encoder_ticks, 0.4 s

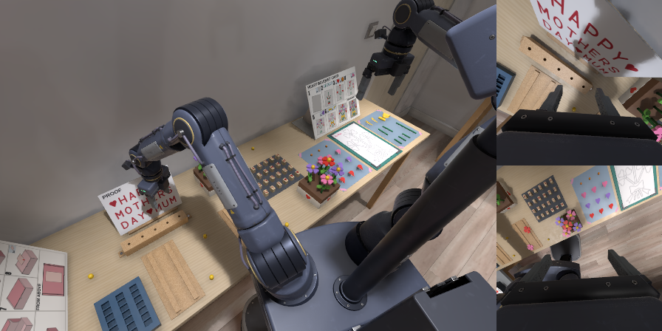R joints -36 7 -26 76 -17 100 8, 401 -251 522, 0 0 -100, 0 -100 0, 110. L joints 7 41 -38 85 11 48 11, 459 467 163, 0 0 -100, 79 -61 0, 63. Torso joints 594. Base. Camera -150 361 924, 65 -24 -73, -30 -95 4
1637,2132,1753,2914,1857,3191,2135,110,2126,2519,1613,3020,2168,2595,2175,63,594,0,0,2048

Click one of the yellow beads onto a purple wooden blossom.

1637,2132,1753,2914,1857,3191,2135,110,2288,2535,1614,2958,2224,2605,2151,63,594,0,0,2048
